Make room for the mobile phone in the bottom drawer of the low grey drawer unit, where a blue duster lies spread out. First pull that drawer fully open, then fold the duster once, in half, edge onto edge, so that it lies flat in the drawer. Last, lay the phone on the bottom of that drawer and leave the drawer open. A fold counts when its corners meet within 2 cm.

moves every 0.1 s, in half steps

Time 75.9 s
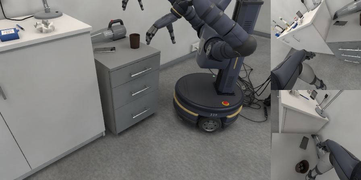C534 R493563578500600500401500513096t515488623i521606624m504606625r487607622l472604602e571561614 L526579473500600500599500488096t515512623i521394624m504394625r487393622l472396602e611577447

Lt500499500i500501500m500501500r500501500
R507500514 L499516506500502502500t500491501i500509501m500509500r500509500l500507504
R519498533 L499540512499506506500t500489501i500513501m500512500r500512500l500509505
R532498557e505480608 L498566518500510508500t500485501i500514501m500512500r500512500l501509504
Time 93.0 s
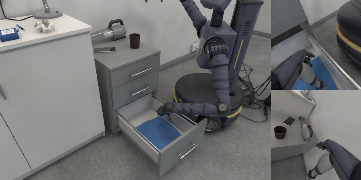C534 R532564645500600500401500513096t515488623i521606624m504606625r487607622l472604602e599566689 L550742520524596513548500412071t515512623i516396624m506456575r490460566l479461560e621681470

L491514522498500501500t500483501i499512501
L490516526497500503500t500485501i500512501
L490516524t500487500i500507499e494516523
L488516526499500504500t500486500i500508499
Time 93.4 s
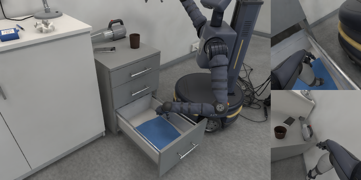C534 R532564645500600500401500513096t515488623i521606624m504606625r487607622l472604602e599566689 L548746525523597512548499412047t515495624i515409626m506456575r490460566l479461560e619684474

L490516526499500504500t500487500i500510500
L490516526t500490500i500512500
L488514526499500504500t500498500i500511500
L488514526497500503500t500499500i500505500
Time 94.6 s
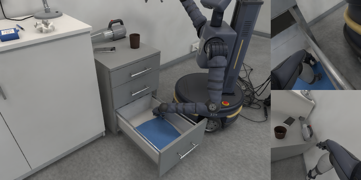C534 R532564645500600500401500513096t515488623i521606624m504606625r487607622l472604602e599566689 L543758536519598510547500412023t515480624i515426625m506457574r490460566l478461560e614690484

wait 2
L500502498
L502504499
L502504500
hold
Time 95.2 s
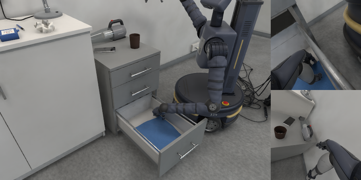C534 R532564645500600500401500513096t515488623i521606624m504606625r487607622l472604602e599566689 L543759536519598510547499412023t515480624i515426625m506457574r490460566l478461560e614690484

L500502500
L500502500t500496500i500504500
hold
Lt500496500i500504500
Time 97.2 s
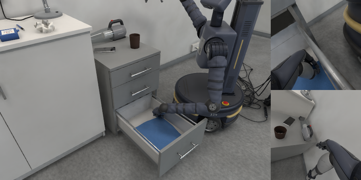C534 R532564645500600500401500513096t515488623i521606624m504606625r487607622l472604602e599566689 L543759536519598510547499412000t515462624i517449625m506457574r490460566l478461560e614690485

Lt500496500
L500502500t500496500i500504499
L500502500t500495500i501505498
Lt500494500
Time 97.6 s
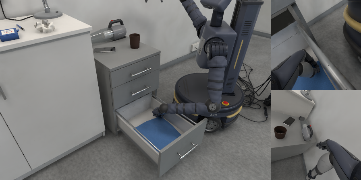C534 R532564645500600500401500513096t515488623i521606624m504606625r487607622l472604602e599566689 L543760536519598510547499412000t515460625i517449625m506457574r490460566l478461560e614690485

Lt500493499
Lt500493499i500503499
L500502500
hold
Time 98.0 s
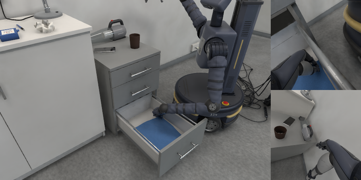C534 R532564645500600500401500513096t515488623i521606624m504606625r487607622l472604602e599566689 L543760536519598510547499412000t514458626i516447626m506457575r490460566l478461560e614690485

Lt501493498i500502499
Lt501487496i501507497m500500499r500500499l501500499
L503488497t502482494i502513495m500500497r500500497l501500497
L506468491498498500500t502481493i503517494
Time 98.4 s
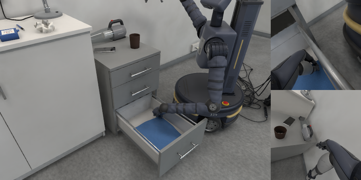C534 R532564645500600500401500513096t515488623i521606624m504606625r487607622l472604602e599566689 L544758535519598509548499412000t514455625i516446626m506456573r490460564l479461558e614690484

L513452478496496499500m500500497r500500497l501500497
L522446466493494496500m500500497r500500497l501500498
L531450454491492494500m500500497l500500498
L536456445491492494500t502500500i500502500m500500497r500500497l500500498
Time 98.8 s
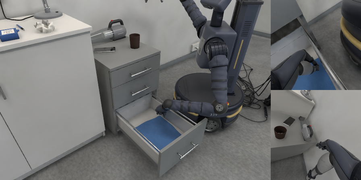C534 R532564645500600500401500513096t515488623i521606624m504606625r487607622l472604602e599566689 L549747527521598505552493415000t513455625i517446626m506456569r490460561l479460555e620685476

L539464439492494492500t502502499m500500499r500499500l500499499
L539470437492494492500m500500502r500499502l500500502
L539478437491494494500t501494498i501507498m500500504r500500504l500500503e537466466
L540492435489492493500t501494498i501505498m500500502r500500502
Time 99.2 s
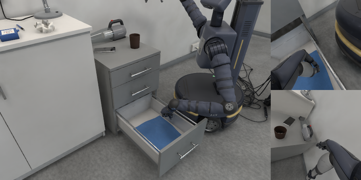C534 R532564645500600500401500513096t515488623i521606624m504606625r487607622l472604602e599566689 L558741513525597500556485418000t514459625i517448626m506456571r490460563l479460557e628678467

L537504439489492493500t501493498l501500500
L530510450491494494500t501495498i500503499m500500499l500500499
L520510468495496495500t501497499i500498500m500500501r500500501l500500501
L510504486t501497499m500500502r500500502
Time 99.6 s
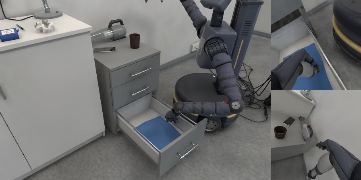C534 R532564645500600500401500513096t515488623i521606624m504606625r487607622l472604602e599566689 L564743503529595496558479422000t514461625i517449625m506456571r490460563l479460557e634672463

Ll500501502
L500500500t501497499m500500502r500500502
hold
hold
Ll501500501
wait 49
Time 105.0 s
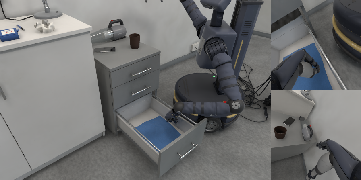C534 R532564645500600500401500513096t515488623i521606624m504606625r487607622l472604602e599566689 L564743503530595496558478422000t514461625i517449625m506456574r490460566l479461560e634672462

L487506520501502502500i500498500
L474512541505506505500t500501499i499494501
L461518559509508506500t500512500i498482502
L454522571513508507500t500520499i498477501
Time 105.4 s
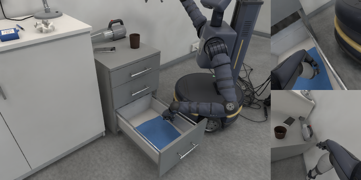C534 R532564645500600500401500513096t515488623i521606624m504606625r487607622l472604602e599566689 L557746513526596499555484418002t514466625i516442627m506456574r490460566l479461560e629677466

L448524580514510510500t501519499i499478499
L448524582512510509500t501511499
L451522577512508509500i500494499e456540555
L455522567512508509500
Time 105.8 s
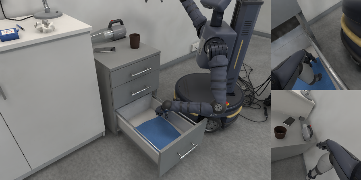C534 R532564645500600500401500513096t515488623i521606624m504606625r487607622l472604602e599566689 L546751531520598507550496414026t515481624i516424626m506456574r490460566l479461560e619686477

L468524550509506506500i499500500
L480528530
L493532513501500502500
L497530503501500502500t500499501i500501500
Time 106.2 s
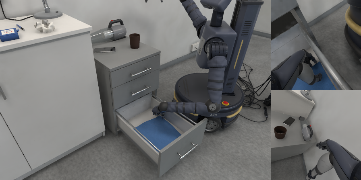C534 R532564645500600500401500513096t515488623i521606624m504606625r487607622l472604602e599566689 L542758537518598509548499412026t515481624i515425626m506456574r490460566l479461560e614690484

L502520500
hold
hold
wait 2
L500504500
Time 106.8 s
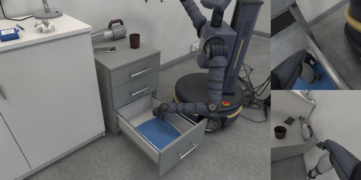C534 R532564645500600500401500513096t515488623i521606624m504606625r487607622l472604602e599566689 L542759537518598510548500412024t515480625i515426626m506456574r490460566l479461560e614690485

hold
L500504500
hold
L502504500
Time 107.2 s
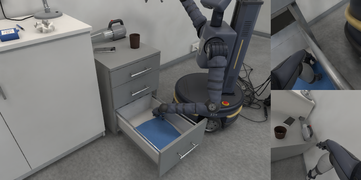C534 R532564645500600500401500513096t515488623i521606624m504606625r487607622l472604602e599566689 L542760537518598510548500412024t515480625i515426626m506456574r490460566l479461560e614690485

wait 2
Lt500495500i500505500
L502504500t500494500i500506500
Li500506500
Lt500494500i500506500
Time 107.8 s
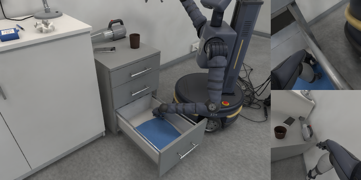C534 R532564645500600500401500513096t515488623i521606624m504606625r487607622l472604602e599566689 L542760537518598509548500412018t515477625i515430626m506456574r490460566l479461560e614690485

L502506500t500494500i500506500
Lt499494500i500506500
L502504500t499493499i500507499
Lt499493499i500507499
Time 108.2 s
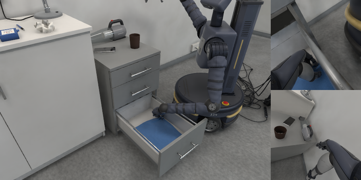C534 R532564645500600500401500513096t515488623i521606624m504606625r487607622l472604602e599566689 L542760537518598509548499412010t516472625i515437626m506456574r490460566l479461560e614690485

Lt500493499i501506500
hold
Lt499496500i500504500
Lt499496500i500505500
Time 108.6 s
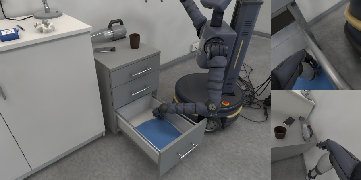C534 R532564645500600500401500513096t515488623i521606624m504606625r487607622l472604602e599566689 L542760537518598509548500412002t516467624i516443626m506456574r490460566l479461560e614690485

Lt499495500i500506500
L502506500t499494500i501506500
Lt499493499i501507498
L502506500t500496499i501505499
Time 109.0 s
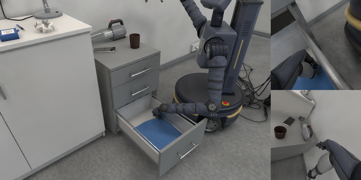C534 R532564645500600500401500513096t515488623i521606624m504606625r487607622l472604602e599566689 L542760537518598510548500413000t516465626i516447626m506456574r490460566l479461560e614690485

L502504500t500489497i502510497m500500499r500500499l500500499
Lt500484495i502514495m500500497r500500497l500500497
Lt501481493i503517493
Lm500500497r500500497l501500497
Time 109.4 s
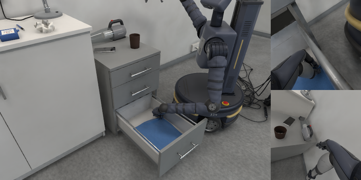C534 R532564645500600500401500513096t515488623i521606624m504606625r487607622l472604602e599566689 L542760537518598509548500412000t516464625i516448626m506456571r491460563l479461557e614690485

Lm500500497r500500497l501499497
Lm500500497
L502506500m500500497r499500497l500500498
Lm500500497r499500497l500500498
Lm500500497l500500498
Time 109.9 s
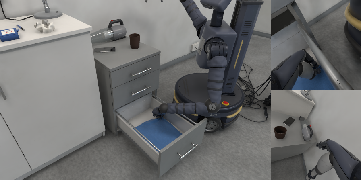C534 R532564645500600500401500513096t515488623i521606624m504606625r487607622l472604602e599566689 L542760537518598510548500413000t516464625i516448626m506456567r490460560l479461554e614690485

Lm500500497r500499498l500499498
Lm500500497r500499498
L500498500m500499498l500499499
L503482497r500499499l500499499
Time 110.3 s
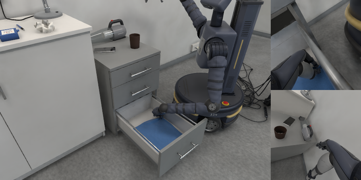C534 R532564645500600500401500513096t515488623i521606624m504606625r487607622l472604602e599566689 L542760537518598510548500412000t516464625i517448626m506456563r490459557l479460552e614690485

L509464490499498498500m500499499
L518452477495496497500r500499499l500499499
L524446467491494494500r500499499
L529450456490492491500
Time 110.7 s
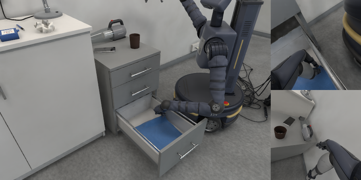C534 R532564645500600500401500513096t515488623i521606624m504606625r487607622l472604602e599566689 L546750532520598506551495414000t516464625i517448626m506455562r490458556l478458551e618687478

L534458451490492491500r500499500
L538466445491494494500
L538472443491494494500
L541484442490494491500t501482494
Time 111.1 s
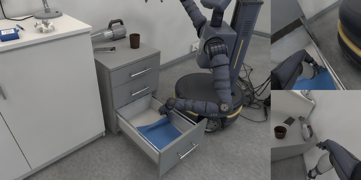C534 R532564645500600500401500513096t515488623i521606624m504606625r487607622l472604602e599566689 L553743521524597501554488417000t516464625i517448626m506455562r490457556l478458551e625680469

L540498444490494491500e535474475
L534508453491494494500
L525510463493496494500
L513506478497498497500
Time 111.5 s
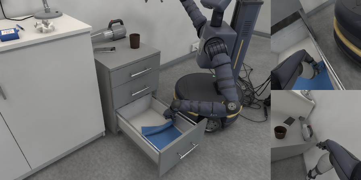C534 R532564645500600500401500513096t515488623i521606624m504606625r487607622l472604602e599566689 L561743510529596496557479421000t516465625i517448626m506455562r490457556l478458551e631675464

hold
hold
hold
hold
L516506492498500500500
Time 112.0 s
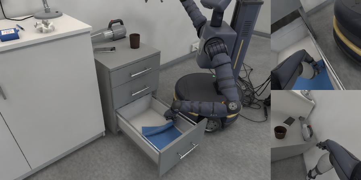C534 R532564645500600500401500513096t515488623i521606624m504606625r487607622l472604602e599566689 L562743508530595495558478421000t516465625i517448626m506455562r490457556l478458551e632675464

L533514483497498497500
L536524478497498497500
L530532476496498499500
L521538480497498497500
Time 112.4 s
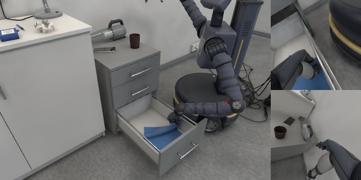C534 R532564645500600500401500513096t515488623i521606624m504606625r487607622l472604602e599566689 L569748504531595493558475423000t516465625i517448626m506455562r490457556l478458551e637672463

L511540486497498497500
L506540491498498500500
L503534495
L501518496
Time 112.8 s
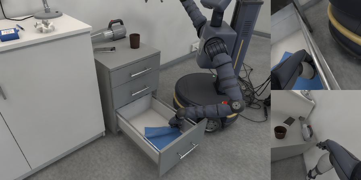C534 R532564645500600500401500513096t515488623i521606624m504606625r487607622l472604602e599566689 L571756502532594492559474424000t516465625i517448626m506455562r490457556l478458551e637674465

hold
L500500500
hold
Li503516494
Lt500489496i501508497m500501503r500501502l500501501
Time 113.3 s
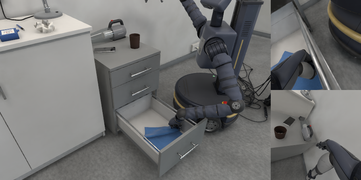C534 R532564645500600500401500513096t515488623i521606624m504606625r487607622l472604602e599566689 L571757501532594492559474424000t517465625i519448626m506455562r490457556l478458551e637674465

Lt499502499i498494500m500502507r500501504l501502505
Lt498510499i496480501m500500508r500502508l501503506
Lt499511499i497476501m500499507l501501505
Li499480499m500500506
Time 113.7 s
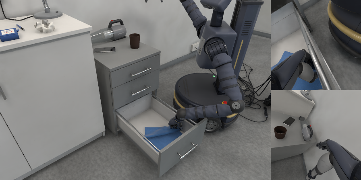C534 R532564645500600500401500513096t515488623i521606624m504606625r487607622l472604602e599566689 L571757501532594492559474424016t515474624i515431627m506456571r490459564l479461557e637674465

Lt500504500i500495498m500500502r500500502l500500502
Lm500500501r500500502
Li500503499m500500501l500500502
Li500502500
L500496500
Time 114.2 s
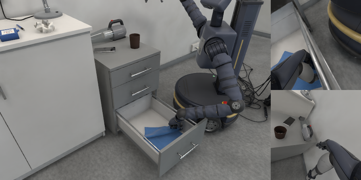C534 R532564645500600500401500513096t515488623i521606624m504606625r487607622l472604602e599566689 L571757501532594492559474424018t515477624i515430625m506456574r490459566l479461559e637674465

L500474500
L494450499
L466442498501492506500
L434450499501484513500e487508503
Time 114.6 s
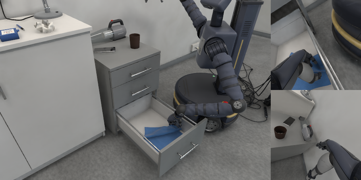C534 R532564645500600500401500513096t515488623i521606624m504606625r487607622l472604602e599566689 L568748501530595493561475425018t515476624i515430625m506456574r490459566l479461559e637672463

L410470497500478516500e473526518
L396490496502476519500e463536528
L392500497501474521500
L391502499499474522500t500504500i500496500
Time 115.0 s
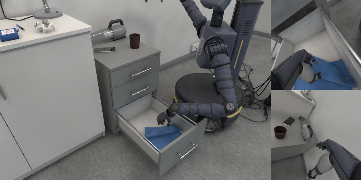C534 R532564645500600500401500513096t515488623i521606624m504606625r487607622l472604602e599566689 L546745501518598498577485437018t515476624i515430625m506456574r490459566l479461559e629678468

L395508502499474522500
L402516506501474521500
L420518508500480518500
L443514507499486514500
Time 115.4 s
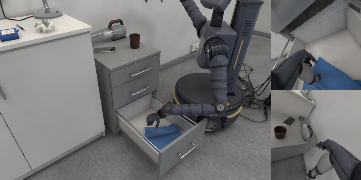C534 R532564645500600500401500513096t515488623i521606624m504606625r487607622l472604602e599566689 L524747502504600500588497452024t515480624i515426625m506456574r490459566l479461559e620686477

L470508505500492508500
hold
hold
hold
